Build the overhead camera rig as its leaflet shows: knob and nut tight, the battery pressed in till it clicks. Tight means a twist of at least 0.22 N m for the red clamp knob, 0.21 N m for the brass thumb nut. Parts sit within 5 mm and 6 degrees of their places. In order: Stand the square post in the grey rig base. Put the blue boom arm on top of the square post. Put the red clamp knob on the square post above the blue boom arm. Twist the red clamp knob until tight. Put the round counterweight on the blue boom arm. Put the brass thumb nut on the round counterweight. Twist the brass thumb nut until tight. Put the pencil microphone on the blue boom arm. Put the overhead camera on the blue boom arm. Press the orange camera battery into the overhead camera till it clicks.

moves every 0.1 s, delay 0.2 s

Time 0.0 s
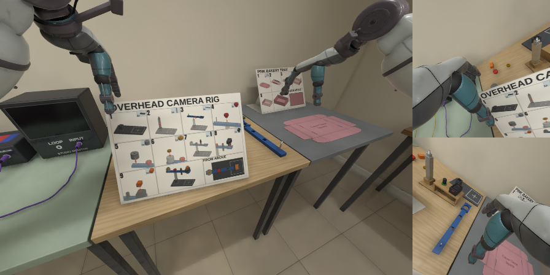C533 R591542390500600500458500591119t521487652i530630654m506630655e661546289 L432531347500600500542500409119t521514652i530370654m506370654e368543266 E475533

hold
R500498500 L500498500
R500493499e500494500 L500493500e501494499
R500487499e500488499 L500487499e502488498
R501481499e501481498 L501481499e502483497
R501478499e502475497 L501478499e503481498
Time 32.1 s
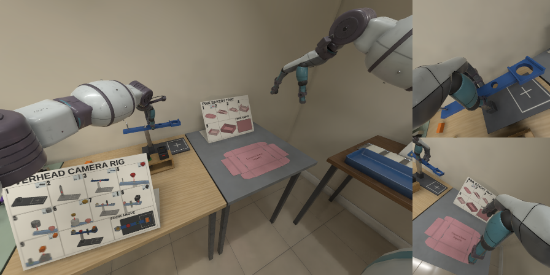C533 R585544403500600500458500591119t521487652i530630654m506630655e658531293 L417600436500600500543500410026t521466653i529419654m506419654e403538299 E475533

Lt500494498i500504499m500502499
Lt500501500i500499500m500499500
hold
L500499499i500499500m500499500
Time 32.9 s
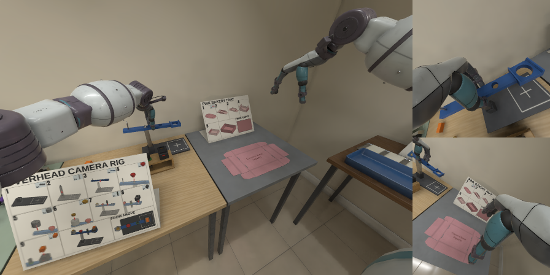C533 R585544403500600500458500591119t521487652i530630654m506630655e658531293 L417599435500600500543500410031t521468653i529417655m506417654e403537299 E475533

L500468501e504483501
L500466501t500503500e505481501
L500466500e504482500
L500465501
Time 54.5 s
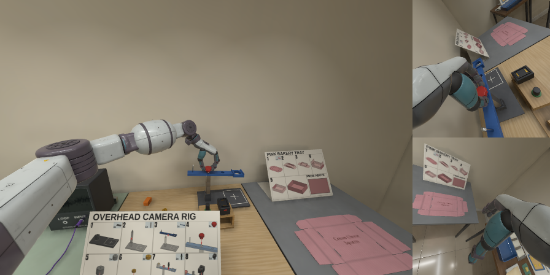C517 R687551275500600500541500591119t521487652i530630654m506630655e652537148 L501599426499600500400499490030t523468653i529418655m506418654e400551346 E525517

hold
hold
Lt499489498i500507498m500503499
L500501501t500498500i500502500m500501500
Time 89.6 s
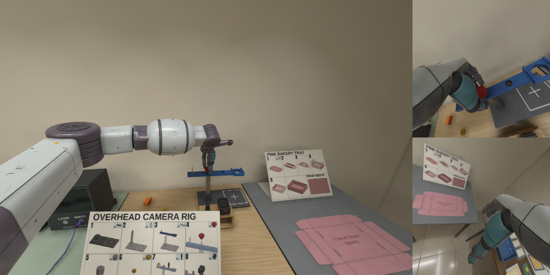C517 R687551275500600500541500591119t521487652i530630654m506630655e652537148 L502600427501600499538499408045t521475653i530410655m505410654e412534349 E525517

L499502500500449503500e558498509
L499502500500449502500e560480504
L498498500500449502500e561471499
L498496500500449502500t500496500i500504500m500503500e559482497
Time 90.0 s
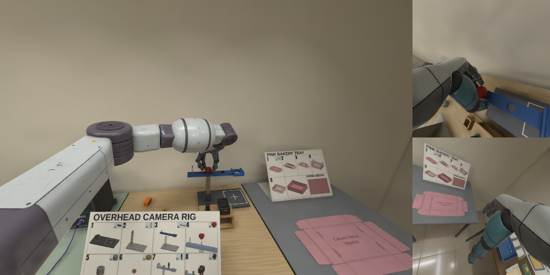C517 R687551275500600500541500591119t521487652i530630654m506630655e652537148 L502600428500600500591500459045t521475653i530410655m505410654e435532353 E525517

L499496500500450502500t500493500i500507500m500507500e554499497
L499498500499459501500t500490500i500510500m500510500e543505498
L499501500499478501500t500489500m500511500
L499500501500495501500t500502500i500500499m500501500
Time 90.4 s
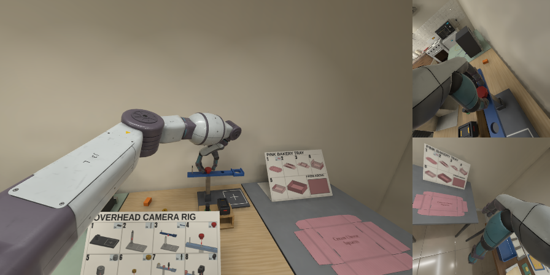C517 R687551275500600500541500591119t521487652i530630654m506630655e652537148 L501600428499600500595500531036t521471653i530414655m505414654e456529353 E525517

L500500500500504501500t502489497i500507498m501502498
L500501499499514500500t503474492i500516495m501507496
L501500500499530500500t504462486i499524492m501511495
L501500501500543500500i499524492m501512496e467474496
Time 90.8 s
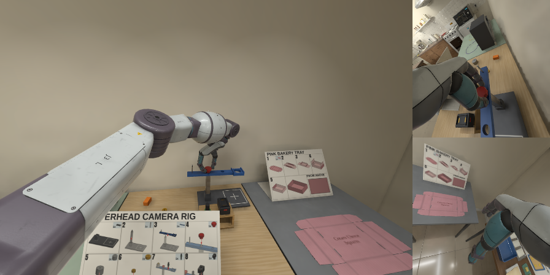C517 R687550275500600500541500591119t521487652i530630654m506630655e652537148 L501599428499600500593501537031t521469653i530417654m506417654e456527352 E525517

L501499500500548500500i499525492m501513496
L500499499499549499500
L501499499499549499500
L501500500500549499500
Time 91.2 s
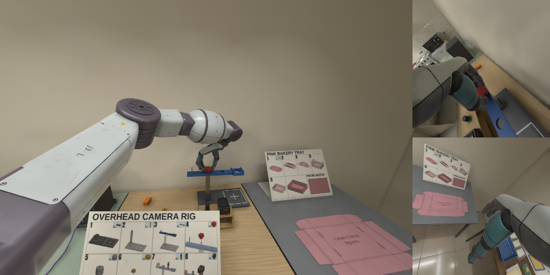C517 R687550275500600500541500591119t521487652i530630654m506630655e651537148 L501599428498600500597502476029t522467653i530417655m506417654e441518351 E525517

L501500500500549498500e446493491
L501500499499549498500
L501500498499549498500e446504489
L500500499499549498500
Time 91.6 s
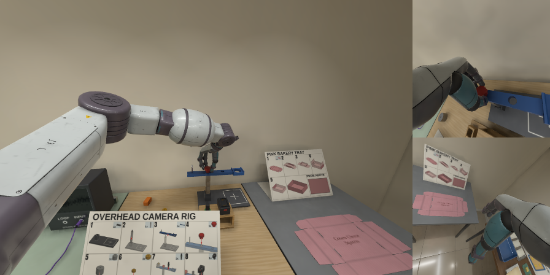C517 R687550275500600500541500591119t521487652i530630654m506630655e652537148 L502599428498600500556501417029t522467653i530417655m506418655e420515347 E525517

L500500499499548498500e453510488
L500500499499546498500
L500500499499541498500
L500501499499536498500e477515494
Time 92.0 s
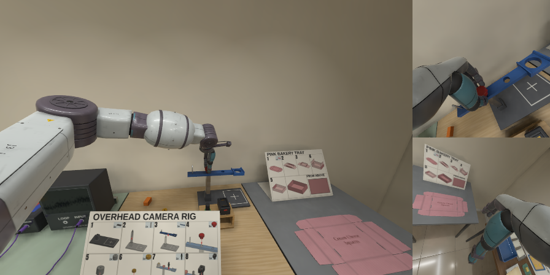C517 R687551275500600500541500591119t521487652i530630654m506630655e652537148 L502600427497600500488499401029t522467653i530417655m506418655e401519343 E525517

L501501500499534498500
L501500499498532498500
L501500499498529499500t499464487m501510495e495515501
L501500500499525499500
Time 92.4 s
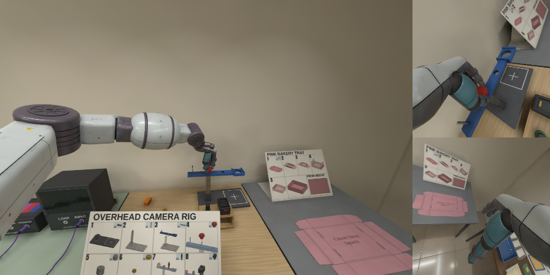C517 R687551275500600500541500591119t521487652i530630654m506630655e652537148 L502600427497600501444499417028t525467653i530417655m506419654e395524341 E525517

L502500500499518499500t495464487m501509496
L502500499499510499500
hold
Lt492464487
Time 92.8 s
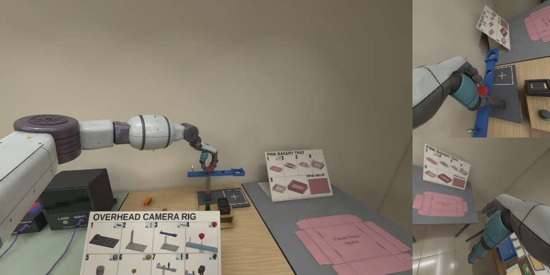C517 R687551275500600500541500591119t521487652i530630654m506630655e652537148 L502599427498600500419499442028t528467653i530417655m506421653e393530342 E525517

hold
Lt495478494i500516496m500505498
Lt499496499i500503499m500501499
L502499500t500501500i500499500m500499500
hold
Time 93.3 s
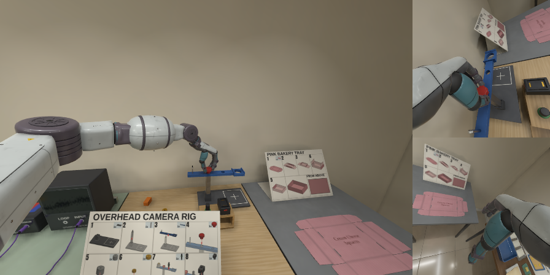C517 R687551275500600500541500591119t521487652i530630654m506630655e652537148 L502599427499600500417499444029t528468653i529417655m505421654e393530342 E525517

L501499501i500499500m501499500
L501498500t500499500i500498500m500499500
L500495500t500501499i500496500m500496500
L499487499t497505499i500493500m500490500
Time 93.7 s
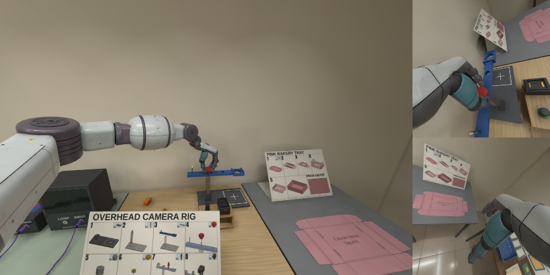C517 R687551275500600500541500591119t521487652i530630654m506630655e652537148 L502599427499600500417499444034t528471654i529415655m506419654e394531342 E525517

L497477499t495509500i500491500m500488501e498489497
L496467498t495510500i500490500m500488501e496486495
L491462495t496510500i500489500m500489500e492486493
L482464490500501500500t498509500i500491500m500490500e483490489
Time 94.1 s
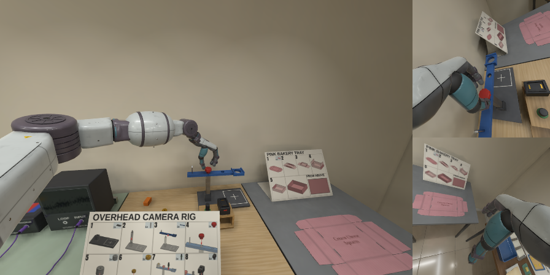C517 R687551275500600500541500591119t521487652i530630654m506630655e652537148 L501590426499600500417499445052t524479653i530406655m505406654e393527341 E525517

L471468485e472493483
L460483477499502500500t499503500e463500478
L453496473
L451508472499502500500
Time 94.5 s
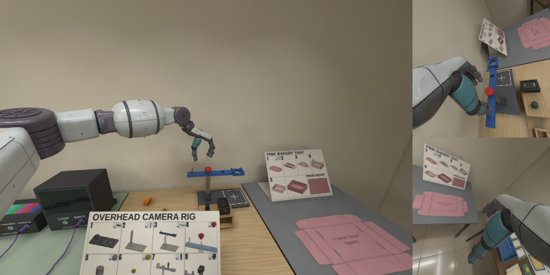C517 R687551275500600500541500591119t521487652i530630654m506630655e651537148 L489577420499600500416500446070t522487653i530397655m505397654e381524334 E525517

L452515473
L453520475499502500500
L454523475e463519468
L456527475499502500500
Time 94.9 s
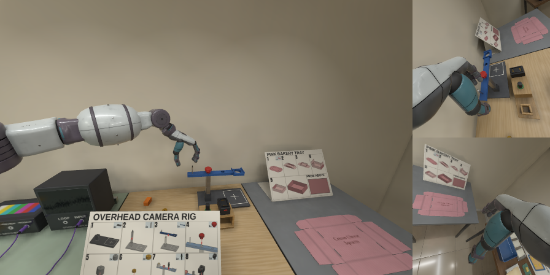C517 R687551275500600500541500591119t521487652i530630654m506630655e652537148 L469582408500600501414500448070t522487653i530397655m505397654e362533321 E525517

L457528475
L457531476499502501500
L457530478
L457531479499502500500
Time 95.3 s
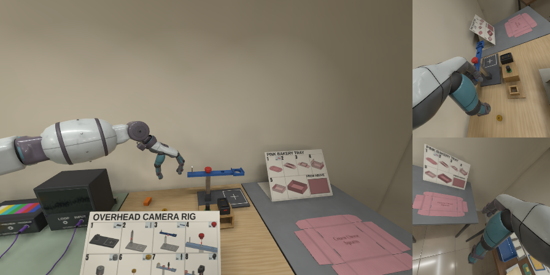C517 R687551275500600500541500591119t521487652i530630654m506630655e652537148 L450594398500600501413500450070t522487653i530397655m505397654e348542306 E525517

L457530480499502500500
L458531479499502500500
L460532479
L462534480499502500500
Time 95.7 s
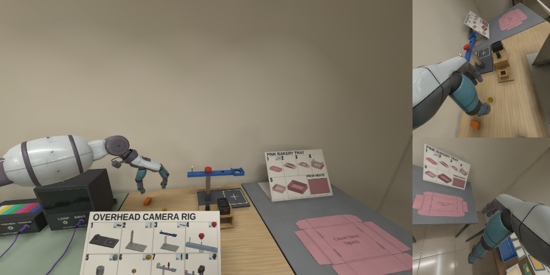C517 R687551275500600500541500591119t521487652i530630654m506630655e652537148 L432607388500600500412500453070t522487653i530397655m505397654e338551290 E525517

L463534480e488518468
L463535478500501500500e488517467
L465533478500501500500e489515466
L468531480
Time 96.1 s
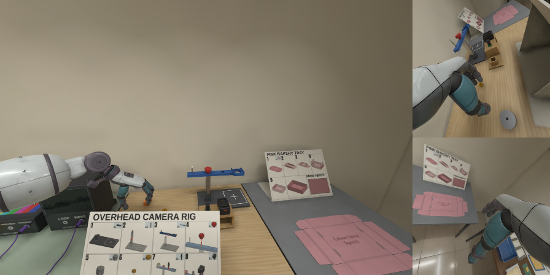C517 R687551275500600500541500591119t521487652i530630654m506630655e652537148 L415622379500600500411500455070t522487653i530397655m505397654e331558275 E525517

L475525486500501500500
L483520492
L491512497
L496505500
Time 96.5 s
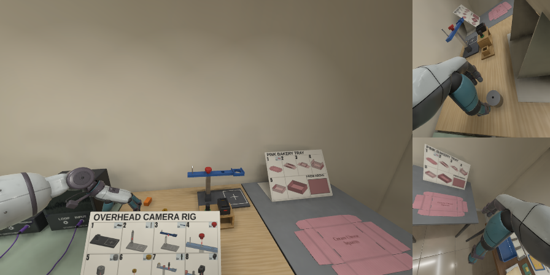C517 R687551275500600500541500591119t521487652i530630654m506630655e652537148 L404634373500600500410500456070t522487653i530397655m505397654e329562266 E525517

L498501500
hold
hold
hold
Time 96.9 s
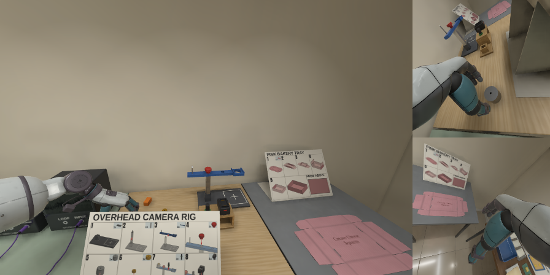C517 R687551275500600500541500591119t521487652i530630654m506630655e652537148 L403635373500600500410500456070t522487653i530397655m505397654e329562265 E525517

L503510496
L506520492
L507525491e501502502
L506525493t500497500i500502500m500502500e501501503
L503522497t500494500i500505500m500505500e502500506
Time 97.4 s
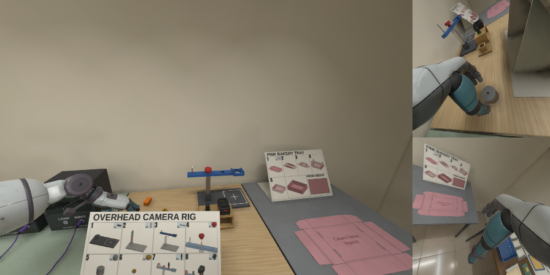C517 R687551275500600500541500591119t521487652i530630654m506630655e652537148 L404641370500600500410500456070t522487653i530397655m505397654e329562265 E525517

L500517500t500490500i500508500m500508500e501496505
L499510500t500489500i500510500m500510500e501494505
Lt500490500i500511500m500511500e500493503
Lt500491500i500511500m500511500
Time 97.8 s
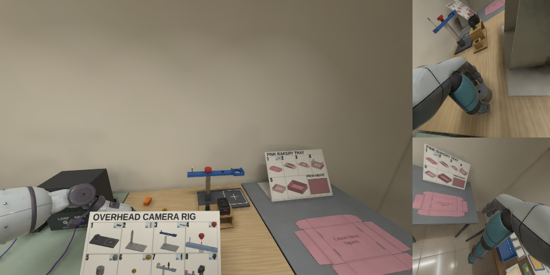C517 R687551275500600500541500591119t521487652i530630654m506630655e652537148 L405649369500600500410500456057t522480653i529403655m505403654e329560267 E525517

Lt500503500m500511500
Lt501491498i500507498m501502499
L500500501t502476494i500514496m501504497
Lt503463490i500519494m501506496
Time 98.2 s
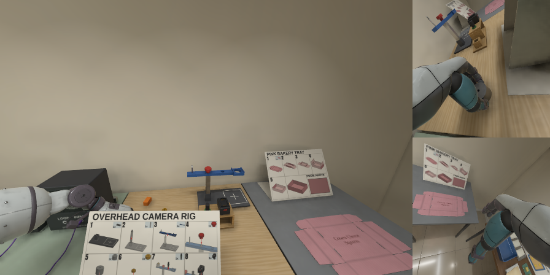C517 R687550275500600500541500591119t521487652i530630654m506630655e651537148 L405649369500600500410500456044t522477654i530412655m505413655e329558268 E525517

Lt503466491m500508497
Lt503465490i499523494m500511497
hold
hold
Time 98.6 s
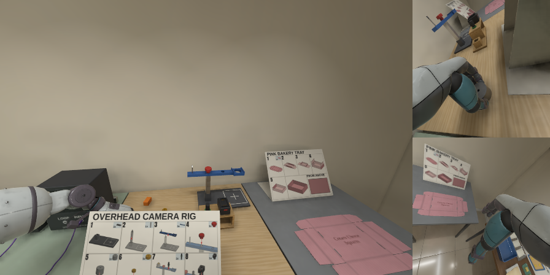C517 R687550275500600500541500591119t521487652i530630654m506630655e652537148 L405649369500600500410500456041t522474653i530412654m506412654e329558268 E525517

hold
hold
L501499500t503471492i500519495m501509497
Lt502475494i500517496m501507498
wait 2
L500488500
L501475500500499500500
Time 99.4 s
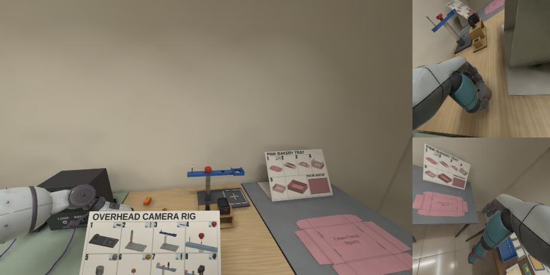C517 R687550275500600500541500591119t521487652i530630654m506630655e652537148 L406649369500600500410500456041t522474653i530412655m506412654e329558268 E525517

L503460502500497500500t503472493i499519495m500509497e497501489
L505449502500494500500t503468491i499521494m500510497e498504490
L509443506500492500500t504465490i499523494m501511497e499502495
L514444509500492501500e501497505
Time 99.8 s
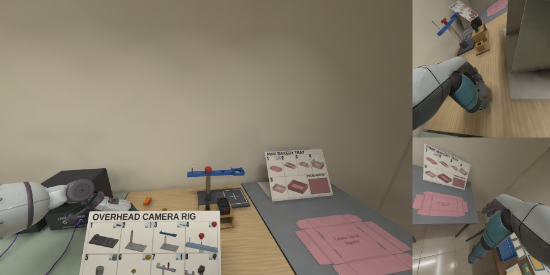C517 R687551275500600500541500591119t521487652i530630654m506630655e652537148 L406638370500600500412500453041t522474653i530412655m505412654e328560264 E525517

L519446514500492501500e503493514
L521450517500491500500t503466490i500524493e505494519
L526454520500490500500e507493525
L530457523500490500500
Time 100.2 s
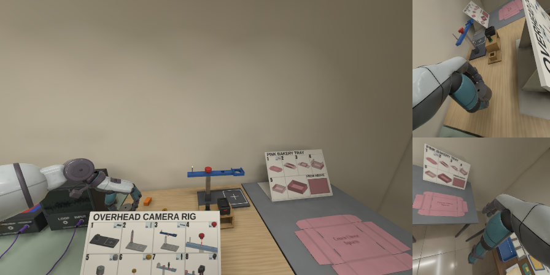C517 R687551275500600500541500591119t521487652i530630654m506630655e652537148 L413614375499600500418500442041t522473653i530411655m506412655e329558268 E525517

L534461525500490500500
L537464526500490500500
L540469527501490500500
L542473528501490500500
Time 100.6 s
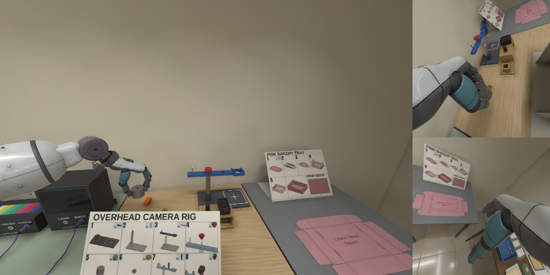C517 R687551275500600500541500591119t521487652i530630654m506630655e652537148 L426597385500600499428499430041t522473653i531412655m506412655e335552284 E525517

L541476528501491501500
L540478528501491501500
L541482530501490500500e530481540
L543485531501490500500e533479539
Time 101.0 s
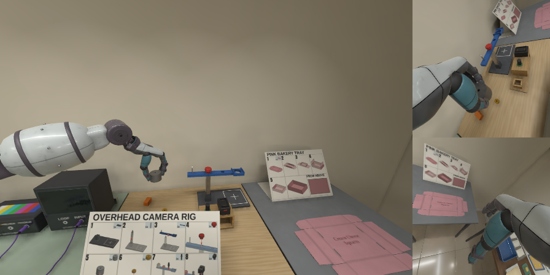C517 R687551275500600500541500591119t521487652i530630654m506630655e652537148 L443587397499600499439499421041t522473653i531412655m506412655e345544303 E525517

L543488531501491500500e535481539
L543491531501491501500e537483537
L543492531501492500500e539483535
L541495529501493500500e538486531
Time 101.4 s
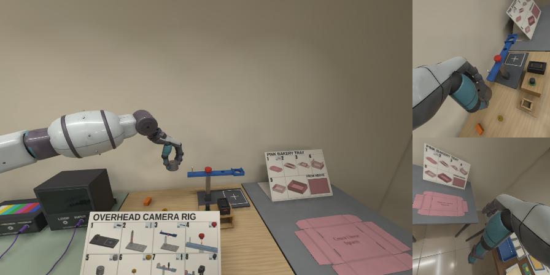C517 R687551275500600500541500591119t521487652i530630654m506630655e652537148 L461581410499600498451498413041t522473653i531412655m506412655e361536320 E525517

L534501524501494500500e534492526
L525505519502495501500e526496519
L512508511e514499510
L502508504e503500502
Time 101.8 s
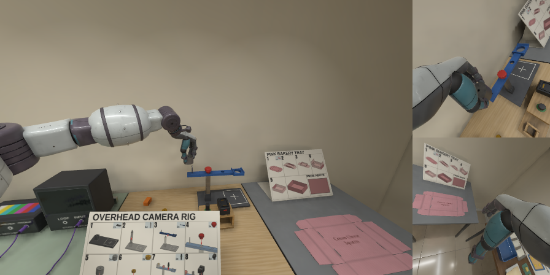C517 R687551275500600500541500591119t521487652i530630654m506630655e651536148 L478581422499600498460498408041t522473653i531412655m506412655e375532331 E525517

L497507500
hold
hold
L500499500500500500500
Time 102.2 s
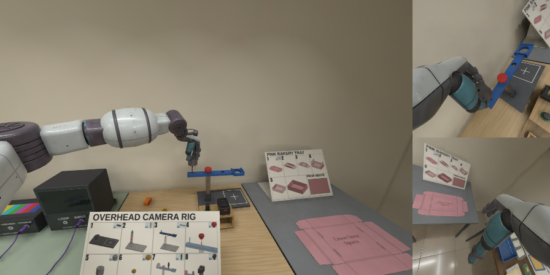C517 R687551275500600500541500591119t521487652i530630654m506630655e652537148 L480585424499600500462499408041t522473653i531412655m506412655e377532332 E525517

L500499500
hold
hold
hold
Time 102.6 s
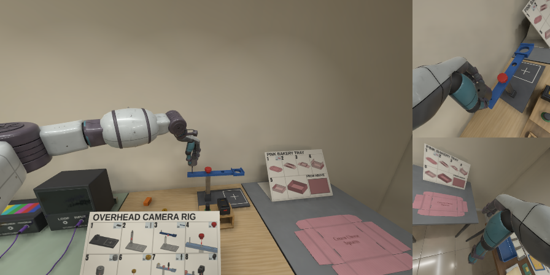C517 R687551275500600500541500591119t521487652i530630654m506630655e652537148 L480585424499600500462499408041t522473653i531412655m506412655e376532332 E525517

hold
L500498498t504466490i498524493m500511496
hold
hold
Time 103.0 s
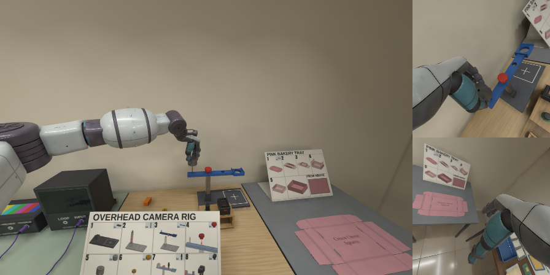C517 R687551275500600500541500591119t521487652i530630654m506630655e652537148 L480585424499600500462499408041t522473653i531412655m506412655e376532332 E525517

hold
L499499498501500501500
L498501497503499501500
hold
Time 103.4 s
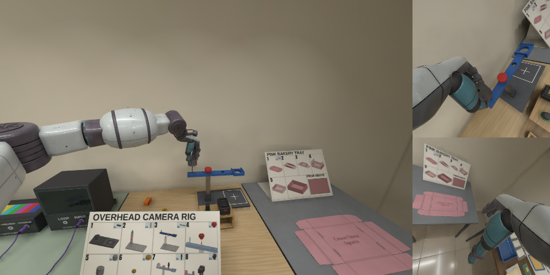C517 R687551275500600500541500591119t521487652i530630654m506630655e652537148 L480585424498600500462499408041t523473653i530412655m505413654e376533332 E525517

hold
hold
hold
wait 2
L501501500
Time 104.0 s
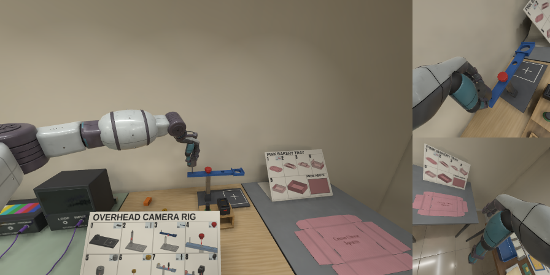C517 R687551275500600500541500591119t521487652i530630654m506630655e652537148 L479586423498600502462501407041t523473653i530412655m505413654e375533332 E525517

L502504501
L502506501499501500500
L501505500
L500502499500500500500
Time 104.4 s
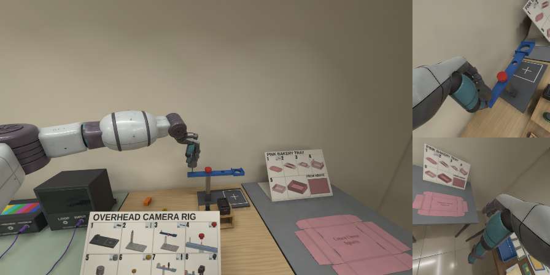C517 R687551275500600500541500591119t521487652i530630654m506630655e652537148 L480588424498600501462500408041t523473653i530412655m505413654e376534332 E525517

L500498499
hold
Lt502466489
hold
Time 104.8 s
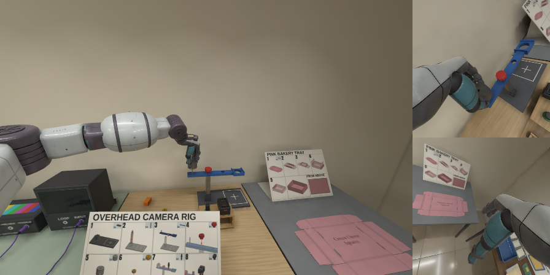C517 R687551275500600500541500591119t521487652i530630654m506630655e652537148 L480589424498600501462500408041t523473653i530412655m505413654e376534332 E525517

hold
L500498500
L501498500
hold
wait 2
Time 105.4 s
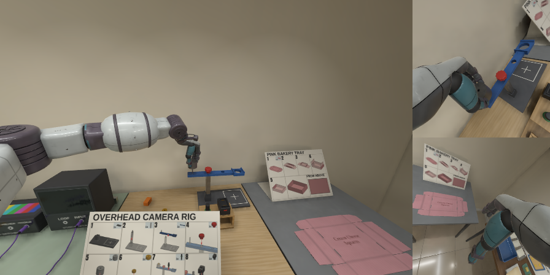C517 R687551275500600500541500591119t521487652i530630654m506630655e652537148 L480589424498600501462500408041t522473653i529412655m505413654e376534332 E525517

L500504500
L501510500
L501515500
L501516500
L501513501
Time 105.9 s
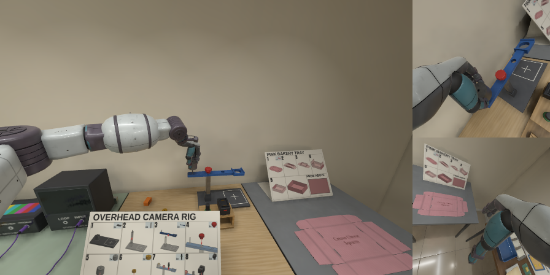C517 R687551275500600500541500591119t521487652i530630654m506630655e652537148 L480592424498600501462500408041t522473653i529412655m505413654e376536333 E525517

L501510500e501501501
L501508499
L500506499
L500503500
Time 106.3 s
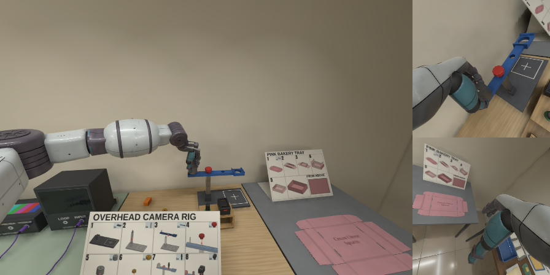C517 R687551275500600500541500591119t521487652i530630654m506630655e652537148 L480598424498600501462500408041t522473653i529412655m505413654e377537333 E525517

hold
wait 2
L501502500t501482496i500512497m501505498
L501501499t501500500i500500501m500501500
Lt500501500i500499500m500499500
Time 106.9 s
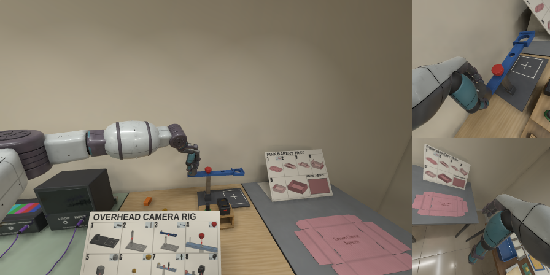C517 R687551275500600500541500591119t521487652i530630654m506630655e652537148 L480599425498600501462501408041t522474653i529412655m505413654e376537333 E525517

hold
L501501500t500499500i500499500m500499500
L501499500t501499500i500498500m500499500
L500491500t501503500i500495500m500495500
